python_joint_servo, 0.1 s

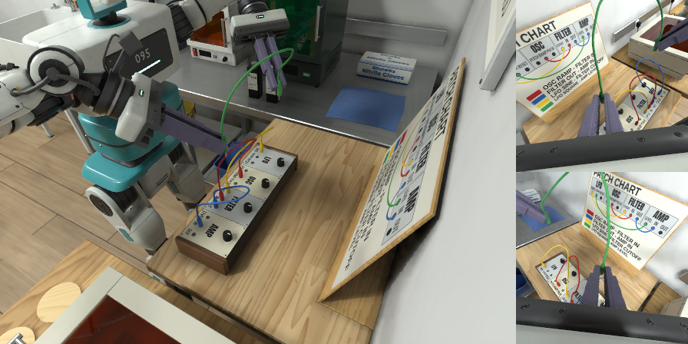R joints 121 71 -94 126 97 -57 21, 479 -168 308, 59 49 -64, 63 -77 0, 10. L joints 120 54 -93 125 87 -55 40, 481 74 307, 58 -50 -64, -65 -76 1, 10. Torso joints 365. Base. Camera 771 -516 657, -37 62 -69, 88 48 -4
right.servo_j([2.120, 1.235, -1.647, 2.191, 1.693, -0.986, 0.369])
right.gripper.move(0.010)
left.servo_j([2.092, 0.945, -1.625, 2.184, 1.523, -0.960, 0.692])
left.gripper.move(0.010)
torso.move(0.365)
base.move(0.000, 0.000, 0.000)

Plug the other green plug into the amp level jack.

right.servo_j([2.118, 1.234, -1.648, 2.189, 1.693, -0.985, 0.368])
right.gripper.move(0.000)
left.servo_j([2.091, 0.944, -1.626, 2.182, 1.522, -0.959, 0.691])
left.gripper.move(0.000)
base.move(-0.053, 0.000, 0.000)
